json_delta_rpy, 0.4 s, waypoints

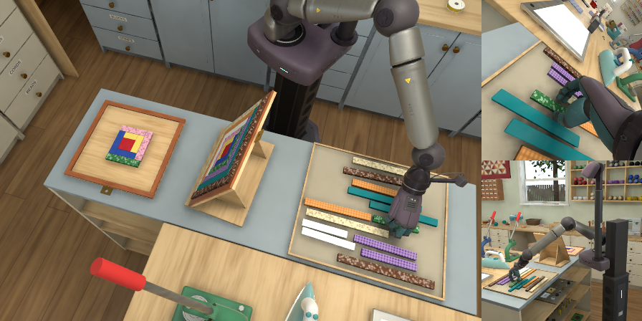R 282 648 909, 0 0 -100, 87 49 0, 25, tips 16 27 125, 24 67 126, 6 67 125, -10 40 66, -21 40 59. Base. Camera 819 525 1894, -33 -31 -89, -70 72 1

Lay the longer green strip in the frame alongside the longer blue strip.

{"arm": {"position": {"x": -2.6, "y": -1.0, "z": -3.3}, "grip": 0.27, "thumb": {"thumb_x": 0.6, "thumb_y": -0.4, "thumb_z": 0.0}, "middle": {"middle_x": 0.0, "middle_y": 0.1, "middle_z": 0.0}, "ring": {"ring_x": 0.0, "ring_y": -0.1, "ring_z": 0.0}, "little": {"little_x": 0.2, "little_y": 0.0, "little_z": 0.1}}, "base": {"forward": 0.0, "left": 0.2, "turn_left": 0.0}}
